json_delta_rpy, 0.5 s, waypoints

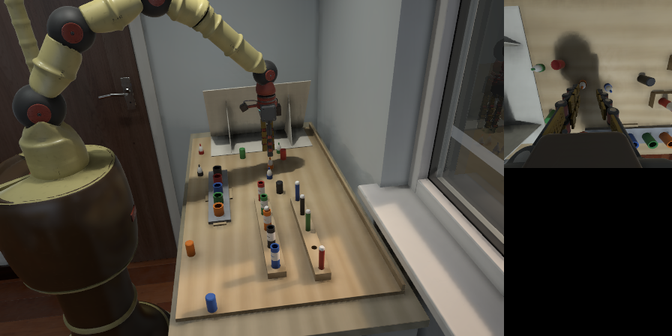R 675 208 102, 0 0 -100, -1 -100 0, 36. Base. Camera 526 -1025 732, 6 87 -49, 99 -10 -7

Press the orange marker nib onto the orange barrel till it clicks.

{"arm": {"position": {"x": 1.3, "y": 14.3, "z": -10.5}, "rotation": {"roll": 0.4, "pitch": -0.3, "yaw": 0.1}}, "base": {"forward": 0.2, "left": 0.0, "turn_left": 0.0}}
